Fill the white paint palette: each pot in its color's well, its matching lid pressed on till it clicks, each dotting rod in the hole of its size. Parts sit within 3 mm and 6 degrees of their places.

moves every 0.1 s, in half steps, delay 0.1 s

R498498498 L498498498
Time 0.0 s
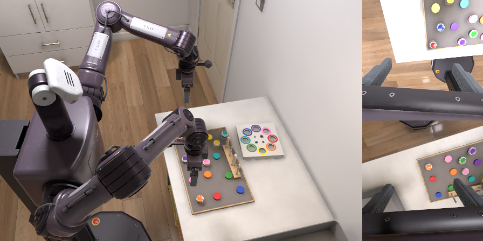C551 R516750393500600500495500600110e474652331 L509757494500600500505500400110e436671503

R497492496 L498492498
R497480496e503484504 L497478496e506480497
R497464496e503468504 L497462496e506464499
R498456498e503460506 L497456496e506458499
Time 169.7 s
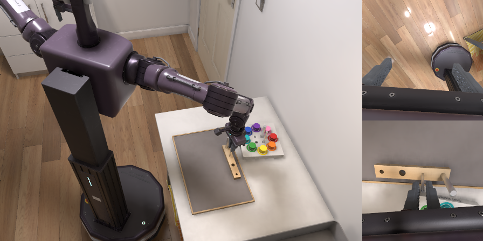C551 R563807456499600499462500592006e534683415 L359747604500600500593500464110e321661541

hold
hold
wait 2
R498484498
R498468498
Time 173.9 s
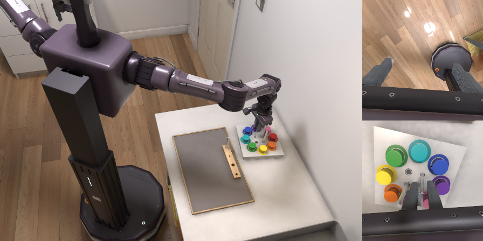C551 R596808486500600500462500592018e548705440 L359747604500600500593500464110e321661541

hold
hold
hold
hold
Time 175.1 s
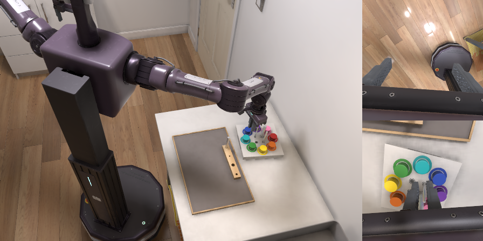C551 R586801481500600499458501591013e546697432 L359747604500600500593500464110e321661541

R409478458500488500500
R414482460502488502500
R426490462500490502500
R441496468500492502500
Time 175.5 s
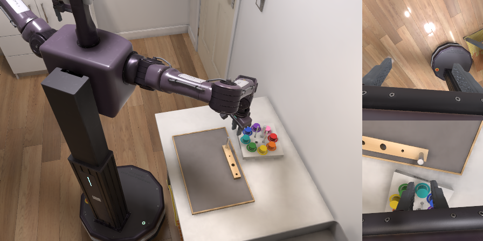C551 R567797473500600500449500586028e538686420 L359747604500600500593500464110e321661541

R465506479
R482512488500498500500
R493508495
hold
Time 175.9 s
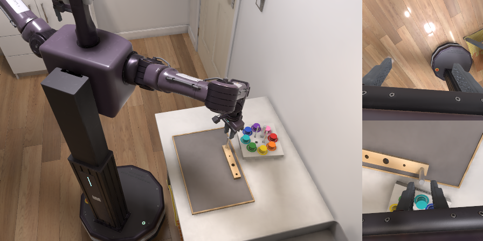C551 R560799469500600500446500584028e535682417 L359747604500600500593500464110e321661541

hold
hold
R501526496
R503550494500500500472
R501542496
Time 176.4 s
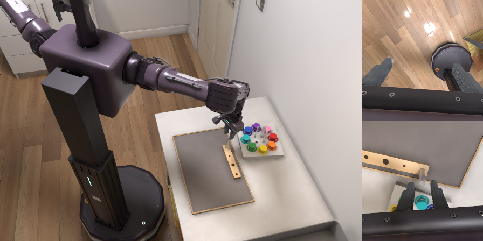C551 R560801469500600500446500584028e536683418 L359747604500600500593500464110e321661541

R500520498
hold
hold
R498498498
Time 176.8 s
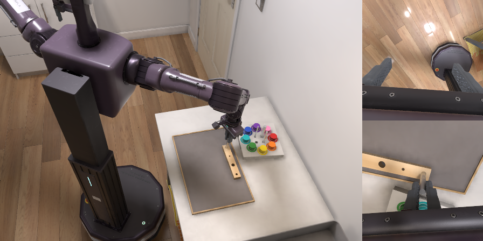C551 R560807468500600500446500584011e538685420 L359747604500600500593500464110e321661541

hold
hold
hold
hold
R497484496
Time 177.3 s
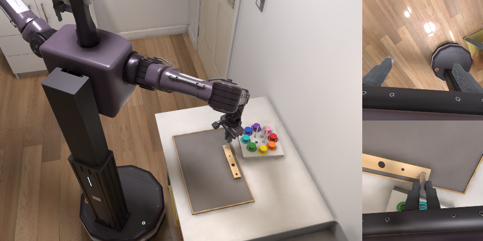C551 R560807468500600500446500584011e538685420 L359747604500600500593500464110e321661541

R497464496
R499438496
R506422497
R536434509e493498491
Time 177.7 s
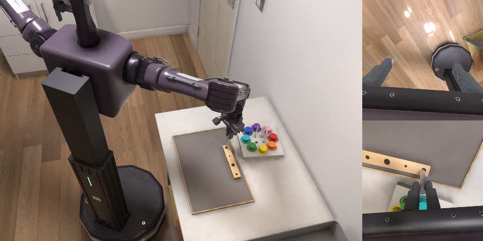C551 R560797468500600500446500584011e535681417 L359747604500600500593500464110e321661541

R571458520
R597484527
R605504528
R603512528
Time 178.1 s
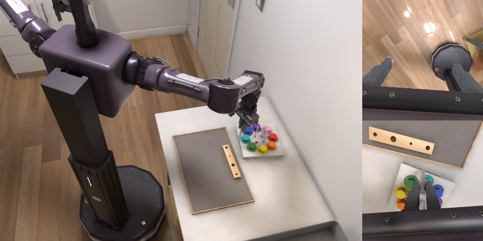C551 R577790472500600500446500584011e537684419 L359747604500600500593500464110e321661541

R594518523
R569530517
R546542510
R523538503
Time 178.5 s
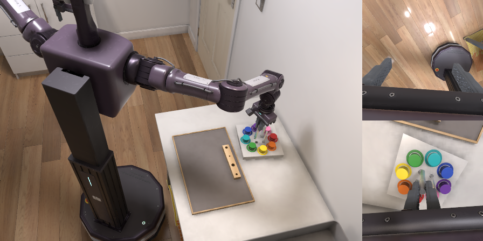C551 R595796478499600500446500584011e545695431 L359747604500600500593500464110e321661541

R506528499
R499514496
hold
hold
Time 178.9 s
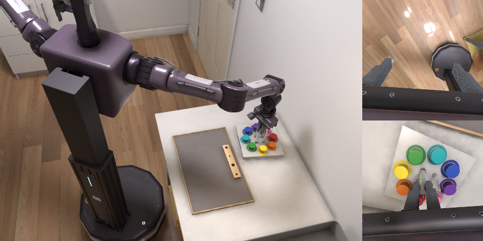C551 R598801478500600500446500584011e547699434 L359747604500600500593500464110e321661541

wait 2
R496500501
R496504501
R496506499
R496506499
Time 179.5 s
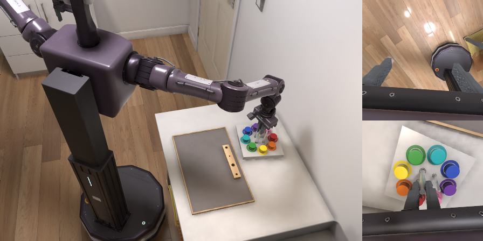C551 R597802478500600500446500584011e547699435 L359747604500600500593500464110e321661541

R498508500
R498508500
R498506498
R498506498
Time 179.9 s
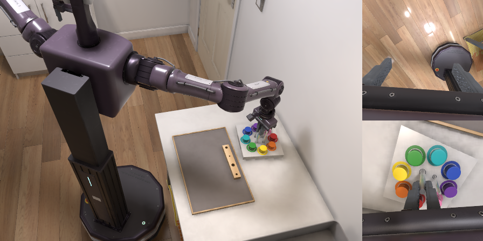C551 R597804478500600500446500584011e547700435 L359747604500600500593500464110e321661541

R498508498
R496508499
R496508499
R498508498500500500515
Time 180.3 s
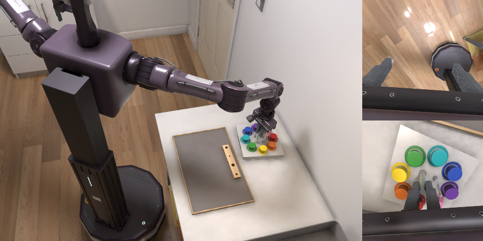C551 R597806478500600500446500584011e547701436 L359747604500600500593500464110e321661541

R498504498500500500508
hold
hold
hold
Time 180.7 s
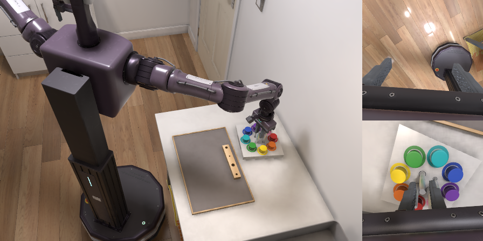C551 R597808478500600500446500584026e547701436 L359747604500600500593500464110e321661541

hold
hold
hold
R498488498
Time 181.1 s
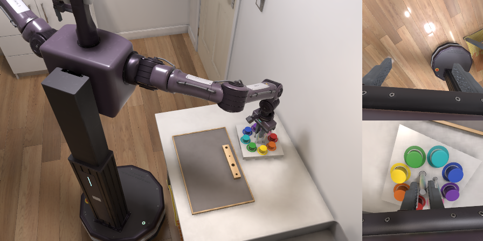C551 R597807478500600500446500584019e547701436 L359747604500600500593500464110e321661541

R498474498
R498458500
R496446501500500500540
R487436494500500500540
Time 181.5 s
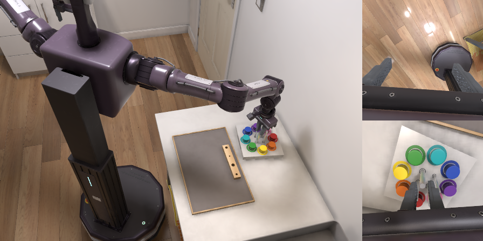C551 R597801478500600500446500584019e547699435 L359747604500600500593500464110e321661541

R476436489500500500540
R471446484500500500540
R473460482500500502540
R480476485500500502540
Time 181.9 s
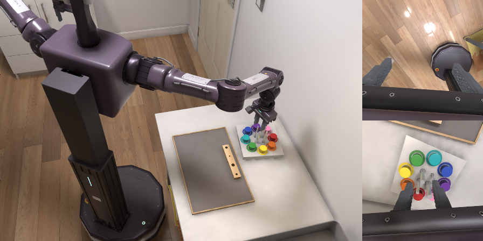C551 R594790476500600500446501584034e544692428 L359747604500600500593500464110e321661541

R489488491500500500532
R493496495
hold
hold
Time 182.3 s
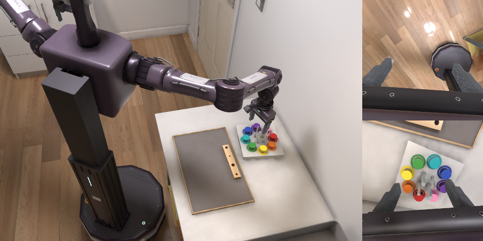C551 R591786474500600500446500584080e542689426 L359747604500600500593500464110e321661541

hold
hold
hold
hold
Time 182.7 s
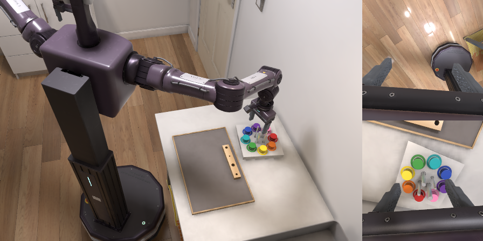C551 R591786474500600500446500584080e542689426 L359747604500600500593500464110e321661541

hold
hold
hold
hold
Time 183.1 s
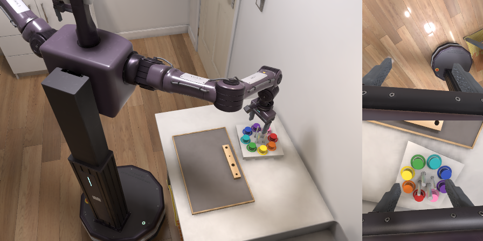C551 R591786474500600500446500584080e542689426 L359747604500600500593500464110e321661541

done
